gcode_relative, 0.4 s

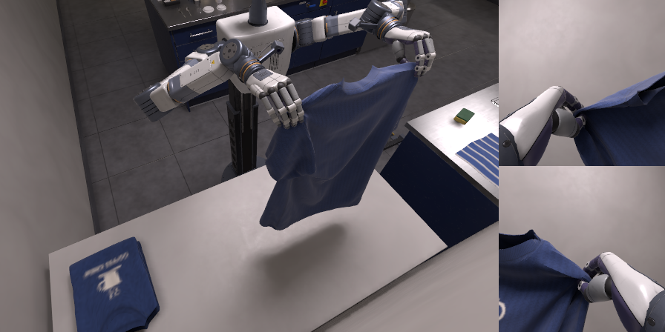R 648 -230 751, 75 16 -64, 66 -7 75, 0, tips 16 51 119, 20 60 125, 3 56 125, -12 52 122, -27 55 109. L 649 141 751, 75 -16 -65, -66 -7 -75, 0, tips 14 -49 120, 19 -59 126, 4 -59 125, -12 -52 122, -27 -54 109. Base. Camera 997 -526 1183, -52 27 -81, 46 89 0

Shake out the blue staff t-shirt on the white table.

G4 P0
